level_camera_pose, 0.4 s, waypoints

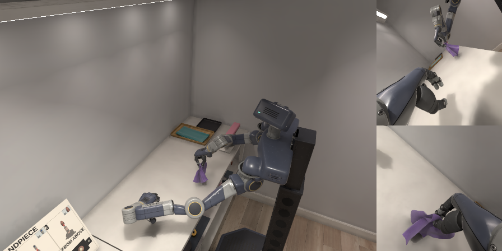R 99 1037 1265, 0 100 0, -91 0 41, 0, tips 15 35 125, 24 48 125, 6 49 126, -10 43 56, -22 42 51. L -162 1087 977, 12 88 46, -42 46 -78, 31, tips 15 -24 125, 24 -69 125, 6 -69 125, -10 -40 66, -22 -39 59. Base. Camera 1179, 1 51 86, 100 -2 0
R525759566500600500409500541000t500500500i500500500m500500500r500500500l500500500 L460772494512588546458546422031t500500500i500500500m500500500r500500500l500500500 B500500500

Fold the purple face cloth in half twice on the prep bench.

R519764566502600499409502541000t502516495i498494498m499494497l500500501 Lr500500499l500500499
